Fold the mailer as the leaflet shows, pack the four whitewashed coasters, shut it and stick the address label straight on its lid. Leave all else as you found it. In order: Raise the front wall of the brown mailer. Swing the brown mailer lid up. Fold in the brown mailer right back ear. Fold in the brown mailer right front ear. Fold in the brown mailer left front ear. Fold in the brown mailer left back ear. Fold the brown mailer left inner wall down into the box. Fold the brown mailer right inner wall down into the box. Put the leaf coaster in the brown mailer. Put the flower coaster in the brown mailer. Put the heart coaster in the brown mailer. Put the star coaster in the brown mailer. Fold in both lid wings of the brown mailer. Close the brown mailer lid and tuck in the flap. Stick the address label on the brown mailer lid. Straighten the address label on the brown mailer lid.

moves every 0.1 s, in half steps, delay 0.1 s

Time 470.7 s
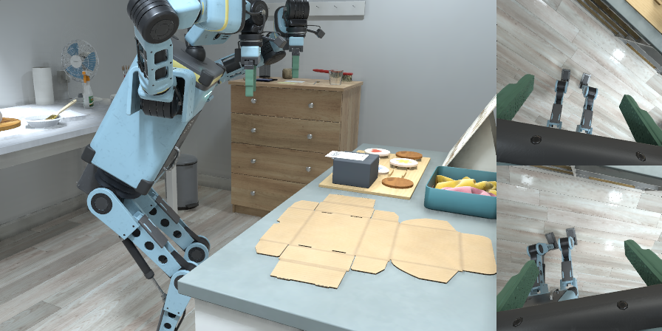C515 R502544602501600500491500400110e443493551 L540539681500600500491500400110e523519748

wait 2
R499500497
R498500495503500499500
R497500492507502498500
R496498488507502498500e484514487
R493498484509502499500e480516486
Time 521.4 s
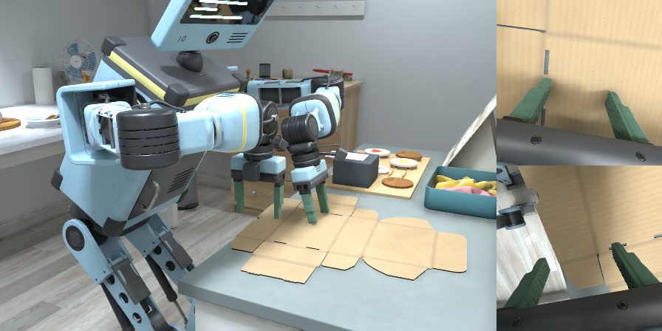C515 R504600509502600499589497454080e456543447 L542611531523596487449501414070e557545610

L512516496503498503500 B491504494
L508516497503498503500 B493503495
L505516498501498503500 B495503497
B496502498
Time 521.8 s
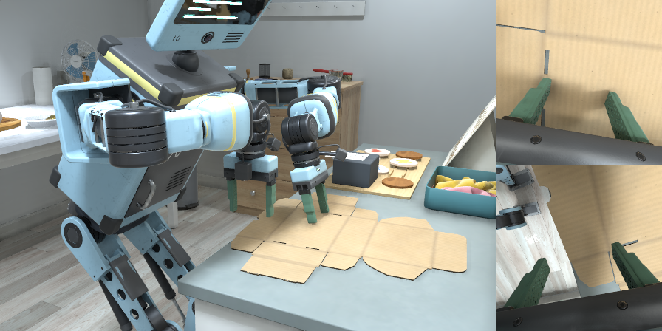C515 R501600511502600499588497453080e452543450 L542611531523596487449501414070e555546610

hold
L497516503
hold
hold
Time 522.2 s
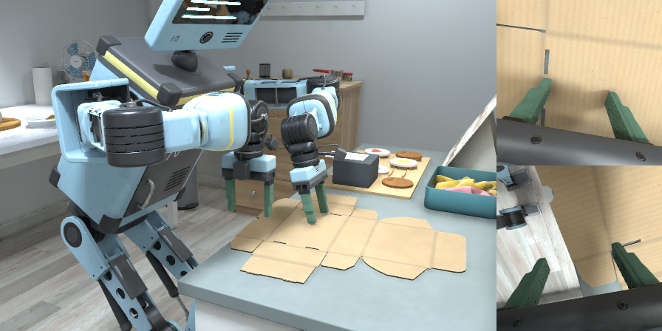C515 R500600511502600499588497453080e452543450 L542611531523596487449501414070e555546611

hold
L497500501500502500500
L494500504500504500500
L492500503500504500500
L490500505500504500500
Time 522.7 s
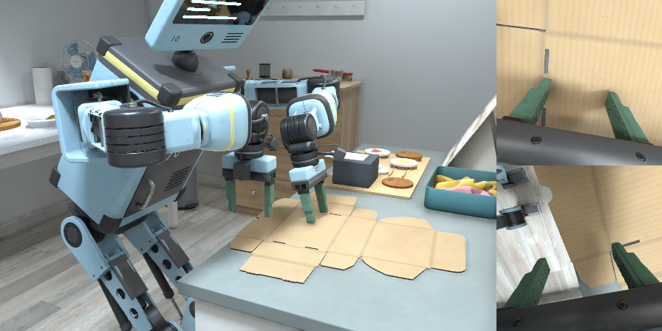C515 R500600511502600499588497453080e452543450 L541611532523596487448501415070e555546611

L490500505500504500500
L492500505500504500500
L490500505500504500500
L490502503500504500500
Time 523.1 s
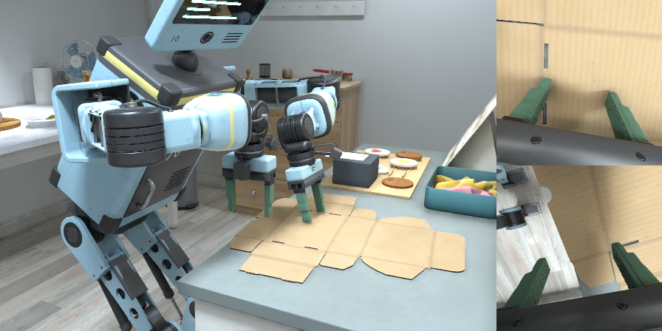C515 R500600511502600499588497453080e452543450 L539611533523596486445501416070e555545612

L492502503500504500500
L492502505500504500500
L489502506500504500500
L489502506500504500500
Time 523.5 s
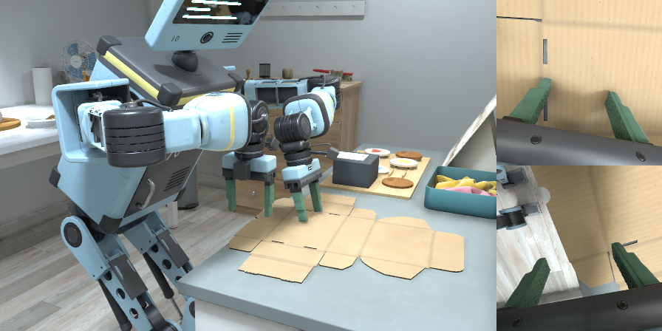C515 R500600511502600499588497453080e452543450 L537611534522596485443501418070e555545612

hold
L497502501502502501500
L500502500
hold
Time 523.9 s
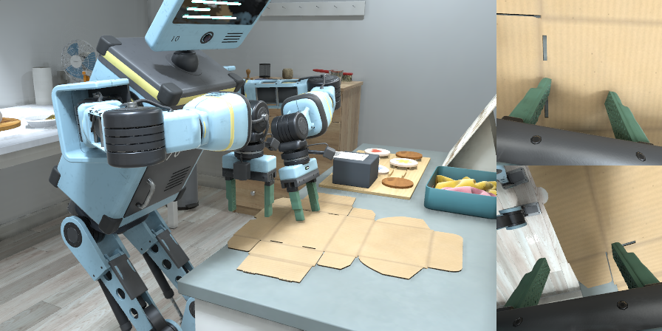C515 R500600511502600499588497453080e452543450 L536611534522596485441501419070e555545612

hold
R499502502497498492500 L503498499
R499506504491496484500 L507494498
R499506504490496481500 L510494495500496500500
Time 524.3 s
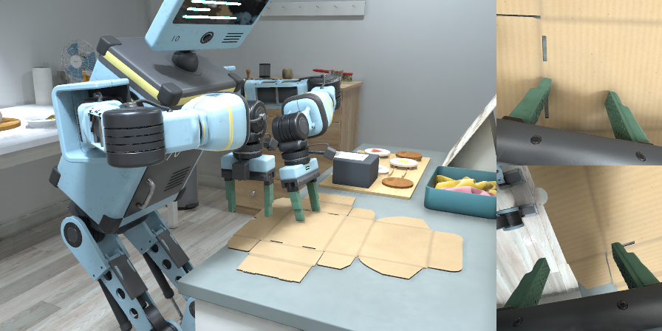C515 R500600511508600496589491454080e451543450 L537610534522597485441501419070e555545612

R501506503490498481500 L510496491500490500500
R501506503491498479500 L510500491500488500500
R501506503493496480500 L510500491499490502500
R501506503492496482500 L512500492499490502500
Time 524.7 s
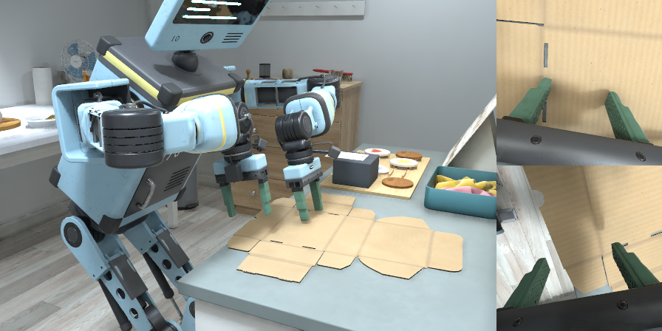C515 R500602512523597490587474458080e451544449 L539610532522597487448501415070e555545611

R500504504490496481500 L512500492500490500500
R499504504490496481500 L511500494500488500500
R499508502492498486500 L508500495500488500500
R500514500497498492500 L509500493500490500500
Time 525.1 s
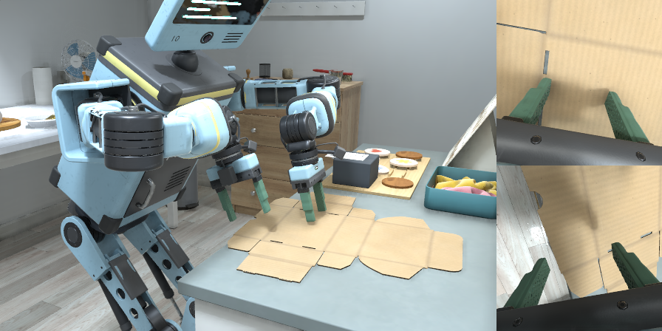C515 R500603513536592484584461462080e451545450 L541610531523597489455500411070e554546609

R500520500 L511500494500492500500
R500524500 L508502497500494500500
R502524501
R500524500e502508501 L500504500
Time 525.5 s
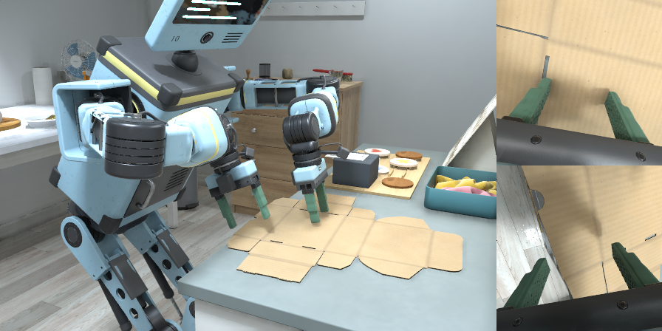C515 R500608513537591484583459462080e452549450 L543610530523597490459500409070e554546608

R498522499 L500504500
R500512500
hold
hold
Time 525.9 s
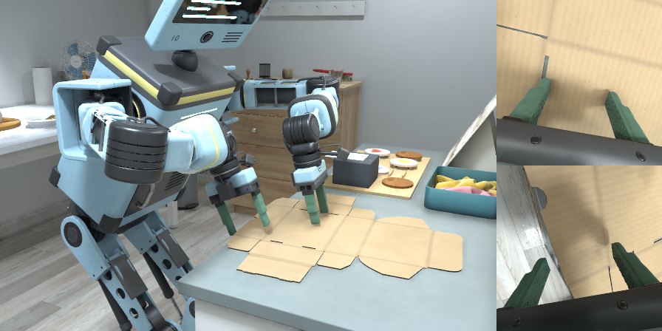C515 R500611513537591484583460462080e452550450 L543610530523597490459500409070e554546608

R500500500
hold
L500504500
L500510500
L500514500
L500516500
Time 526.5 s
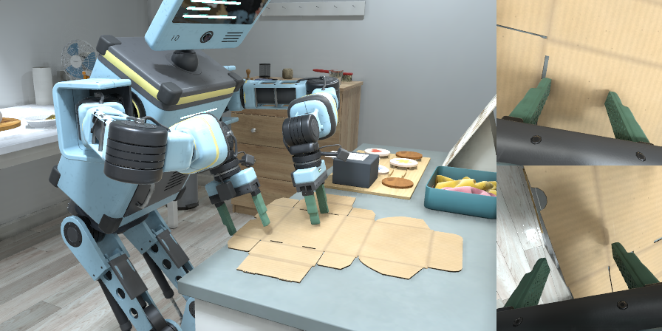C515 R500610513537591484583459462080e452550450 L543611530524597490459500409070e554546608

hold
hold
hold
L500514500
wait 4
R506500496
R510500495
R512500496498500499500
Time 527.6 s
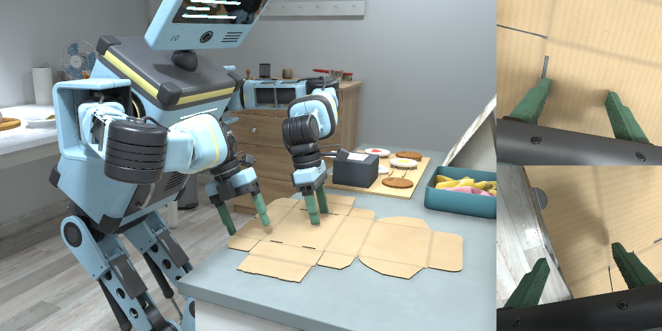C515 R501610512537591484583459462080e452550450 L543611530524597490459501409070e554546608

R511498498
R512498496
R510498495501500498500
R506494496
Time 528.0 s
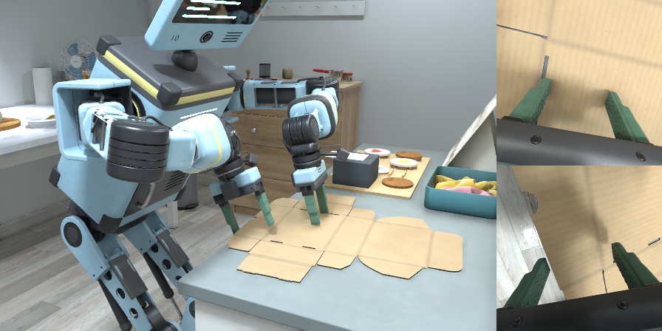C515 R503610512538591483583459463080e452549450 L543611530524597490459501409070e554546608

R503490497
R503488499
R505486498
R507482498
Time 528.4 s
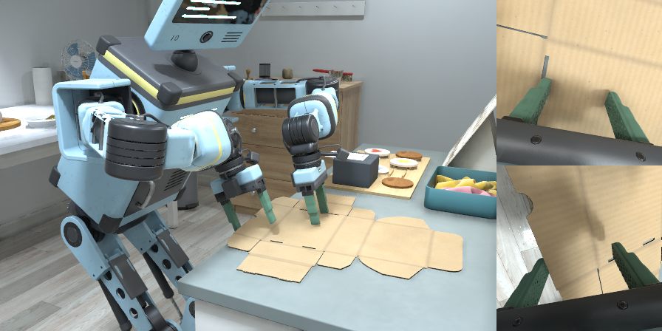C515 R504608512538591484583458463080e452548450 L543611530524597490459501409070e554546608

R509482499
R510484497
R510486495
R508490497 L499516502
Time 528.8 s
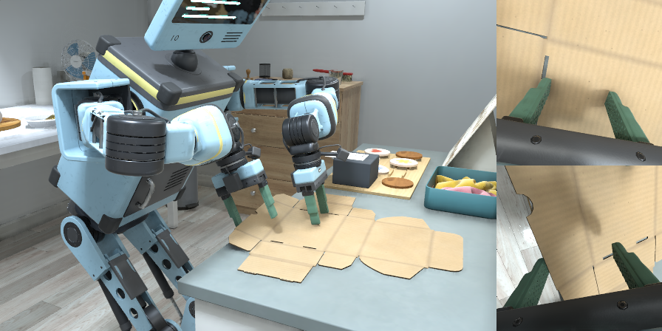C515 R504605511538591483583459463081e452546450 L543611530524597490460500409070e554546608

hold
hold
hold
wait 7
R506490500
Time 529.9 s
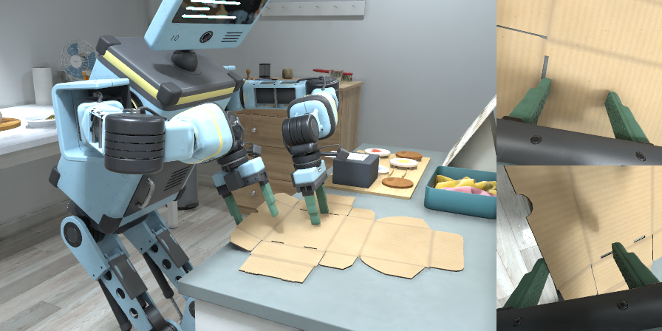C515 R505604511538591483583459463081e452546450 L543611530524596490460500408070e554546608

R508482501
R511480500
R513482499
R514482497
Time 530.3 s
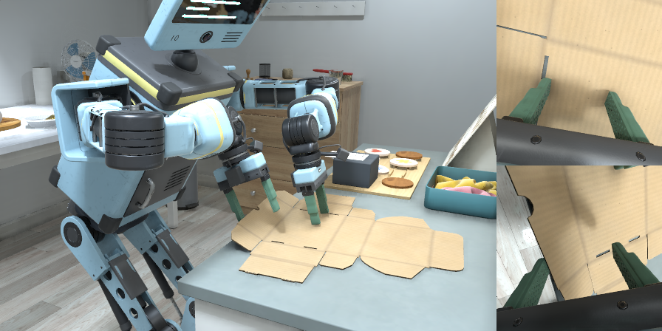C515 R506601511538591483583459463081e452544450 L543611530524596490460500409070e554546608

R517480496
R519482495
R519486495
R519488495
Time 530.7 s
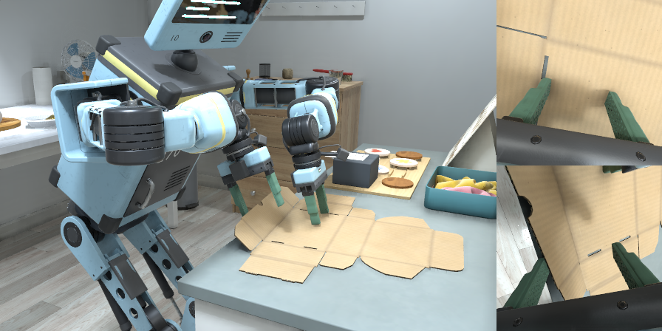C515 R508597510537591484583459463081e452542450 L543611530524596490460500408070e554546608

R519488495
R517490494
R516492493
R512494496
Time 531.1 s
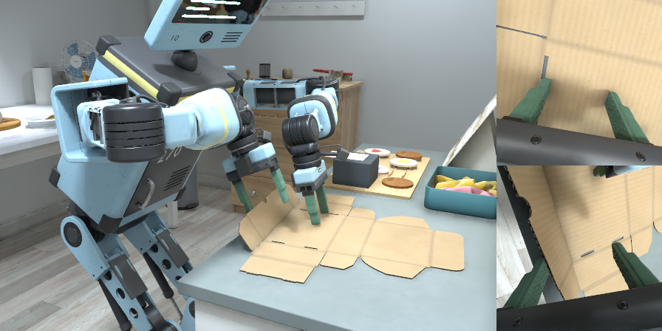C515 R511595509538591484583459463081e452541450 L543611530524596490460500409070e554546608

hold
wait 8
L499520502
hold
L499522502
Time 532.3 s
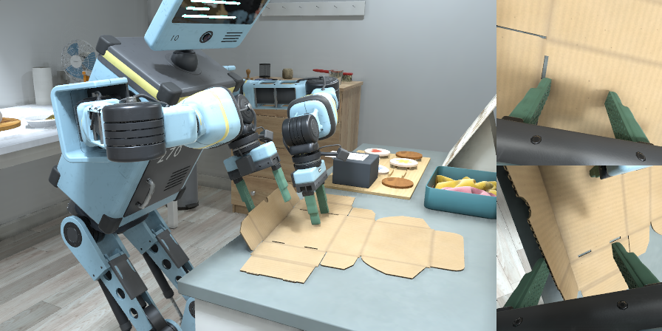C515 R511595508538591483583459463081e452541450 L543611530524596490460501409070e554546608

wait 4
R515500489499500497500e496494499
R525498480500498496500e491494496
R525496480
R521496485
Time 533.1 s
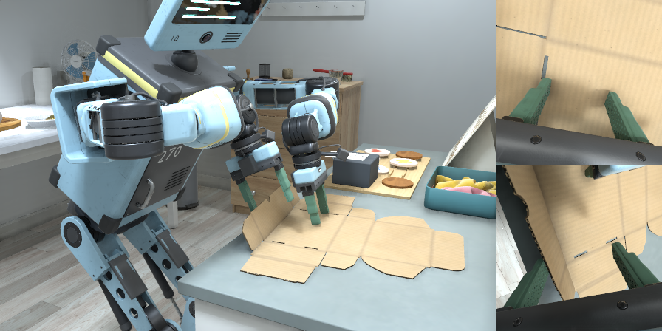C515 R514594506539591484583458464081e450540450 L543611530524596490460500408070e554547608

R522496487
R521498489
R521500489 L499524504
R523500490
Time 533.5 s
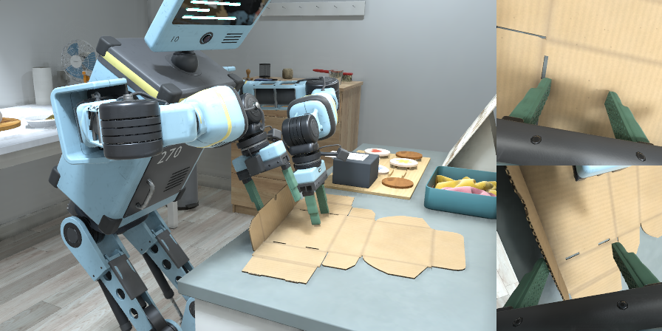C515 R517593505539591484583458464081e451540450 L543611530525596490460500408070e554547608

R521502489
R521504489
R520506488
R519506490
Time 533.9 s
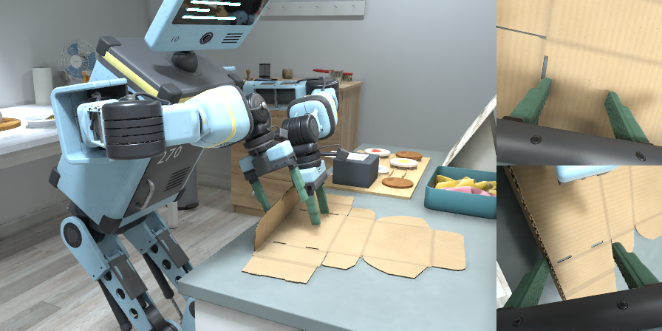C515 R521593503539591484583458464080e452541450 L543611530525596490460500408070e554547608

R516506491
R514506492
R511506494
hold
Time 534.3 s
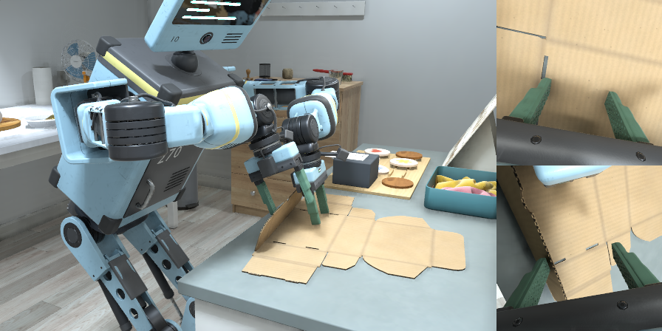C515 R523593502539590484583457464080e453541451 L543611530525596490460500408070e554547608

hold
hold
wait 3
R496502500
R486500503499498502500
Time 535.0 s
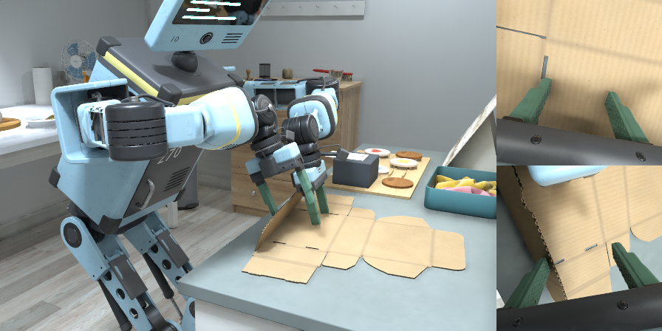C515 R523594502540590484583457464080e453541451 L543611530525596490460500408070e554547608

R480502507
R480504507
R479504509
R480506507
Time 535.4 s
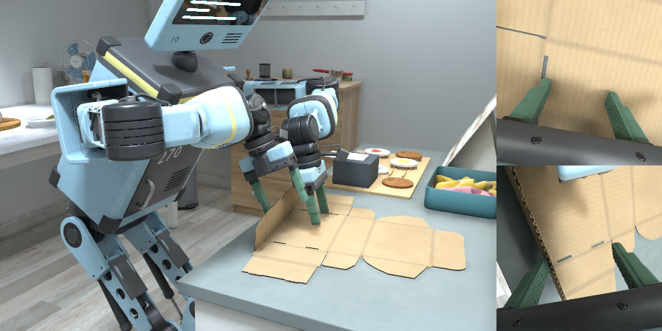C515 R519593504539591484583458464080e451541450 L543611530525596490460500408070e554547608

R490506505
hold
R503502499
hold
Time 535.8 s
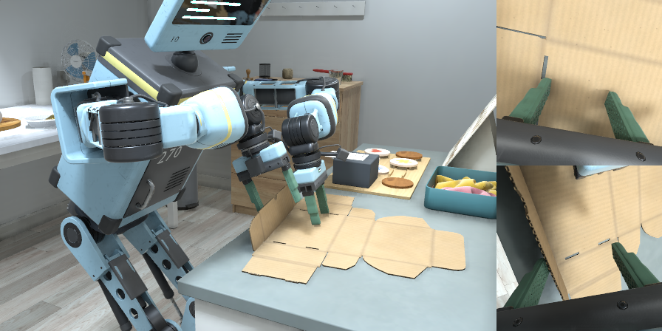C515 R516594505539591484584458465080e451541450 L543611530525596490460500408070e554547608

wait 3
R510498495
R519494495e507490505
R527496491
R530502490
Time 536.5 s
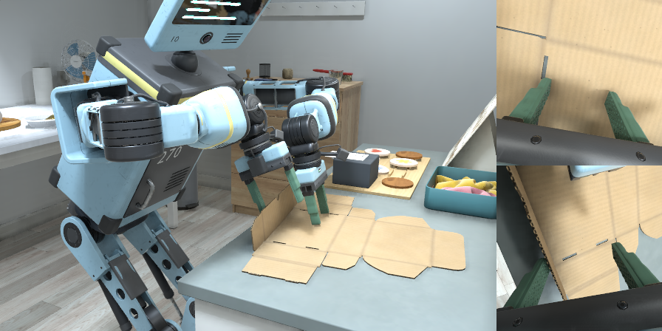C515 R519593504539591484584458465080e452540450 L543611530525596490460500408070e554546608

R528506489
R528510489
R526512489
R523512492
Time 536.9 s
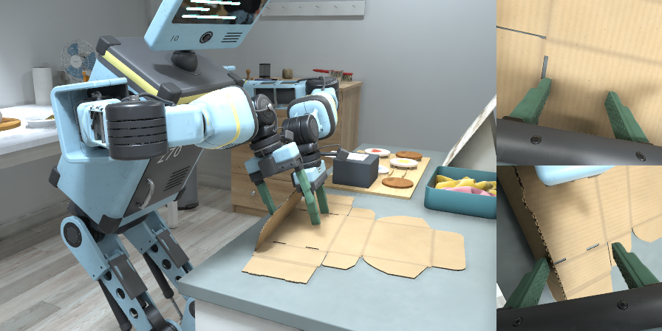C515 R524594502539591484584458465080e453541451 L543611530525596490460500408070e554546608

R521514491
R519516490
R516516491
R512514492
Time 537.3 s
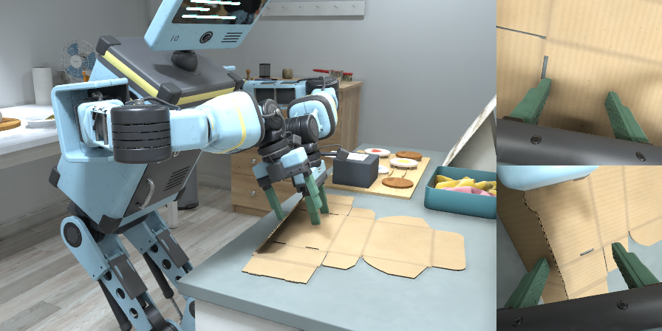C515 R528597500539591484584458464080e455543452 L543611530525596490460500408070e554546608

R507510494
R504508495
hold
hold
